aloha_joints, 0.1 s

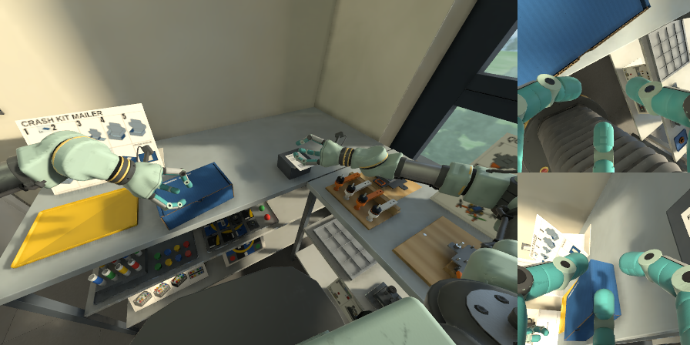R joints 68 79 -83 107 -17 8 -80, 577 -332 1032, 79 57 -23, -26 -3 -96, 30, tips 0 -23 147, 20 11 147, -19 11 147. L joints 96 47 -93 113 -101 64 -22, 499 92 1018, 19 -54 -82, 28 -77 57, 41, tips 0 28 147, 25 -14 146, -25 -15 146. Torso joints 366. Base. Head -17 42. Camera 105 -26 1407, 71 -22 -67, -30 -96 0
[1.673, 0.818, -1.631, 1.979, -1.755, 1.109, -0.387, 0.29, 0.000, 0.028, 0.147, 0.025, -0.014, 0.146, -0.025, -0.015, 0.146, 1.179, 1.373, -1.441, 1.865, -0.294, 0.133, -1.395, 0.21, 0.000, -0.023, 0.147, 0.020, 0.011, 0.147, -0.019, 0.011, 0.147, 0.366, 0.000, 0.000, 0.000, -0.300, 0.733]

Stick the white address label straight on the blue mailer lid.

[1.673, 0.818, -1.631, 1.978, -1.755, 1.109, -0.387, 0.29, 0.000, 0.029, 0.147, 0.025, -0.015, 0.146, -0.025, -0.015, 0.147, 1.191, 1.469, -1.504, 2.010, -0.225, -0.121, -1.341, 0.21, 0.000, -0.023, 0.147, 0.020, 0.011, 0.147, -0.020, 0.012, 0.147, 0.366, 0.000, 0.000, 0.000, -0.300, 0.733]
